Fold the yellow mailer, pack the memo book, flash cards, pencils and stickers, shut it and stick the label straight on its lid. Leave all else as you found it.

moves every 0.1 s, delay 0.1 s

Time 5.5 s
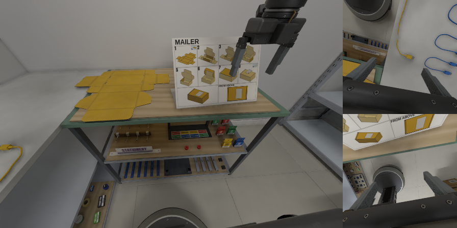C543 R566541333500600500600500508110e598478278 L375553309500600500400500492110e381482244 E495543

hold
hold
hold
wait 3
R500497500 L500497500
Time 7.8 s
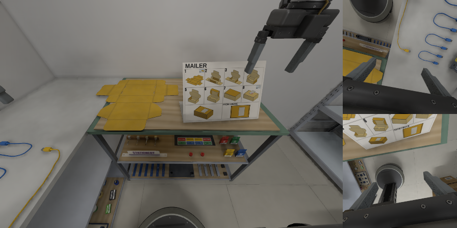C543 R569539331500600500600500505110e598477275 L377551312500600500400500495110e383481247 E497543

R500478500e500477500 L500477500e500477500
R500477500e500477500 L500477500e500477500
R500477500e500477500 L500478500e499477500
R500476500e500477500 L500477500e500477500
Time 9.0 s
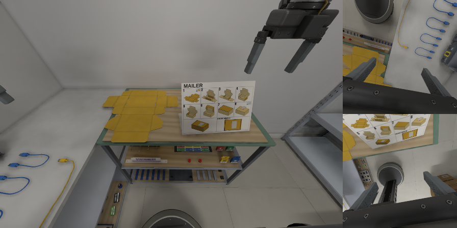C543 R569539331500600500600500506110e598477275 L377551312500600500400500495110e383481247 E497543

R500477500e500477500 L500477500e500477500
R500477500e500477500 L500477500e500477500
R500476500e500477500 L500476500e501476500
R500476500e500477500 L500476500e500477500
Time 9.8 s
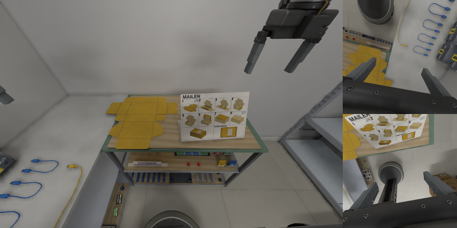C543 R569539331500600500600500505110e598477275 L377551312500600500400500495110e383481247 E497543

R501477500e500477500 L500477500e500477500
R501479500e501478500 L500479500e499478500
R500482500e504479501 L500481500e497479500
R500486500e505483502 L500486500e496483500
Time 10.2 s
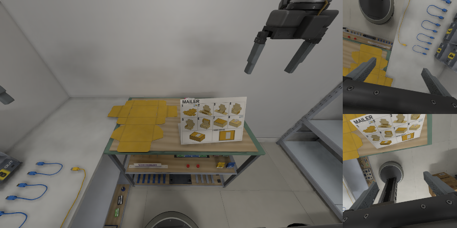C543 R569540331500600500600500505110e599478276 L377552312500600500400500495110e382482247 E497543

R500490500 L500490500
R500494500e501493500 L500494500e499494500
hold
hold
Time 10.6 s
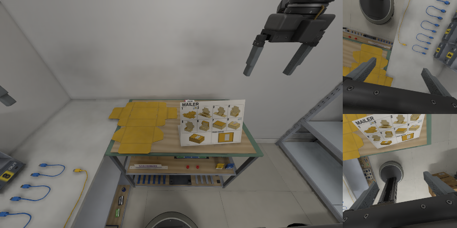C543 R569541331500600500600500505110e600478276 L377553312500600500400500495110e381482247 E497543

hold
hold
hold
B508500507
B523500520
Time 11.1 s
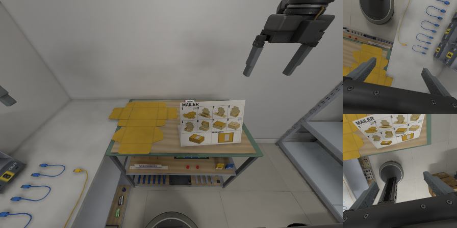C543 R569541331500600500600500505110e599478277 L377553312500600500400500495110e381482248 E497543

L499501502 B539501534
B550502543
R496503510 B554502546
B550502542
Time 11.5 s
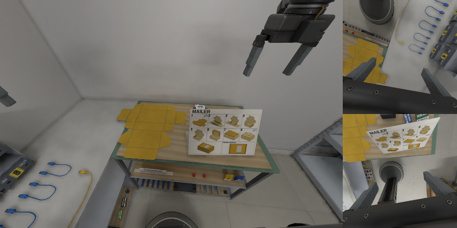C543 R569541331500600500600500505110e599478275 L377553312500600500400500495110e381482246 E497543

B539501534
B522501520
R503496489
L504496492
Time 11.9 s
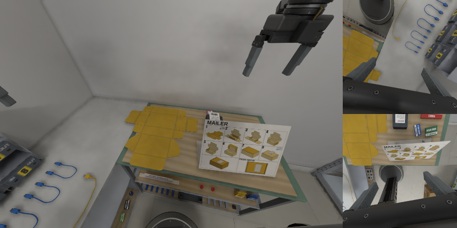C543 R569541331500600500600500505110e600478275 L377554312500600499400500495110e382482246 E497543

hold
hold
hold
hold
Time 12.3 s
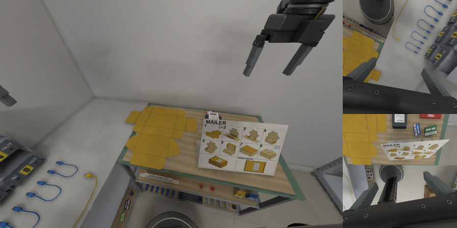C543 R569541331500600500600500505110e599478276 L377553312500600500400500495110e381482247 E497543

hold
hold
L501498497
hold
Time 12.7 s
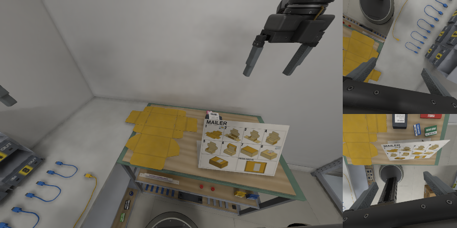C543 R569541331500600500600500505110e599478276 L377553312500600500400500495110e381482248 E497543

hold
R499498502 L499499502
R499492500e500492500 L500493500e500492500
R500484499e500484500 L501484499e500484500
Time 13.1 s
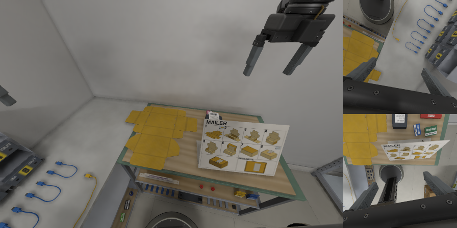C543 R569540331500600500600500505110e599478275 L377553312500600500400500495110e382482247 E497543

R501476498e499477500 L501475498e501477500
R501473499e496475499 L501472499e503475500
R500472500e497475499 L500472500e503475500
R500474501e498475500 L499474501e502475500
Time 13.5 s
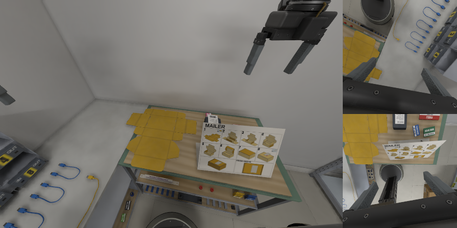C543 R569539331500600500600500506110e598477276 L377552312500600500400500495110e382482248 E497543

R500476500e500476500 L499476501e500476500
R500477500e500477500 L500477500e499477500
R500478499e501477500 L500478499e499478500
R500478500e501478501 L500478499e499478500
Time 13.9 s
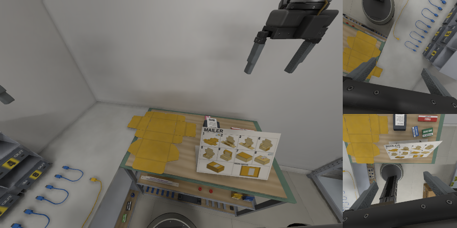C543 R569539331500600500600500505110e598477275 L377552312500600500400500495110e382482247 E497543

R500483500e504480502 L500482500e497480500
R500490500e505486502 L500489500e496486500
L500497500
hold
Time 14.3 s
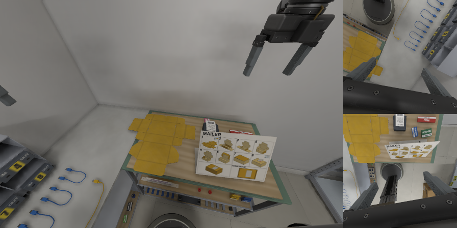C543 R569541331500600500600500505110e600478276 L377553312500600500400500495110e381483247 E497543

R500499500
hold
hold
E503504
E516520
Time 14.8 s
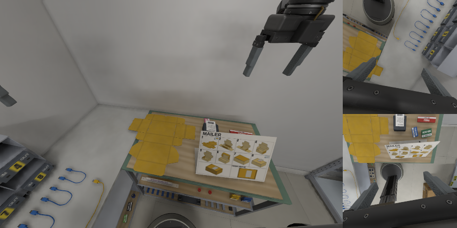C543 R569541331500600500600500505110e600478276 L377553312500600500400500495110e381482247 E497543

E532542
E541555
E535547
hold
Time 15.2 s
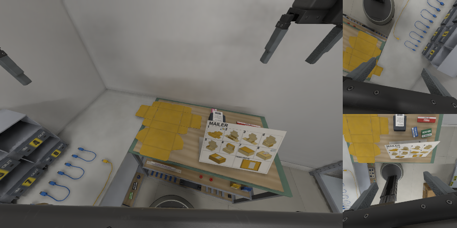C552 R581538324500600500600500494110e604475265 L388550327500600500400500507110e384479263 E504552

hold
hold
hold
hold
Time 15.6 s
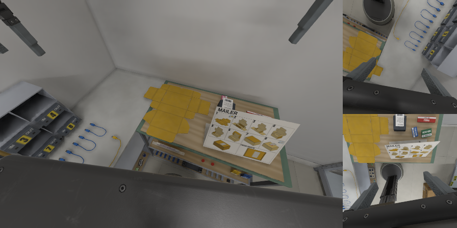C556 R585536320500600500599500488110e606474260 L393549334500600500401500512110e386478269 E507556

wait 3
L501500501501502499500
L502500502502504499500
L502499504503507498500
L503499505505509497500e488508496
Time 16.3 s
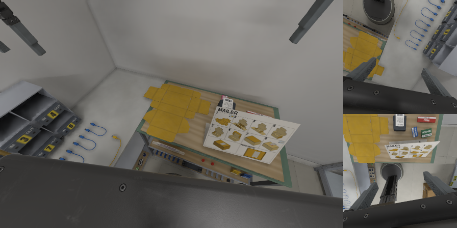C556 R585537320500600500599500488110e606474260 L393549335501600502401501517110e385479269 E507556

L504498507507512496500
L505497508509514496500e479514494
L505495510510517495500
R500500500 L506494511512518495500e474519492
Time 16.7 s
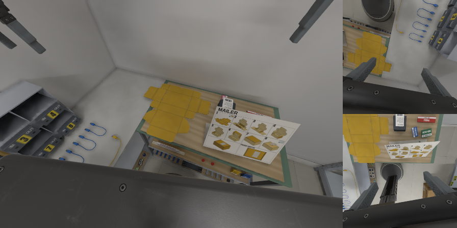C556 R585536320500600500599500488110e606474260 L395548338508599512406504535110e378483266 E507556

L508492512515521495500e472523491
L509489513518522495500e470527490
L509485514520524495500e470530489
L508481514522524496500e470533490
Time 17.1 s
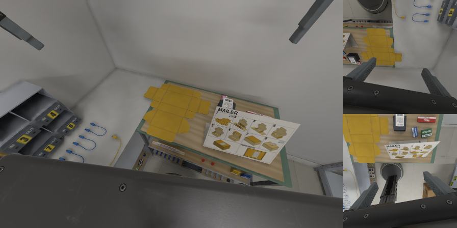C556 R585536320500600500599500488110e606474260 L398544343521593529421498561110e367493262 E507556

L508478513525524496500e469538491
L505481513526522497500e468543492
L500491512524518496500
L495509513518513495500e472554501
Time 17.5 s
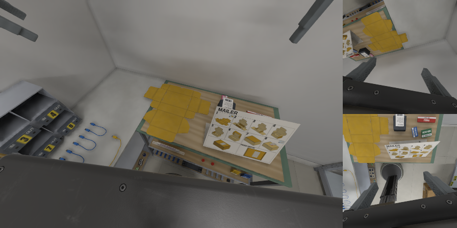C556 R585537320500600500599500488110e606474260 L400537348537579550442478578110e355509260 E507556

L491532515511508494500
L490553515505504493500
L493568514501501491500
L499576510499501490500
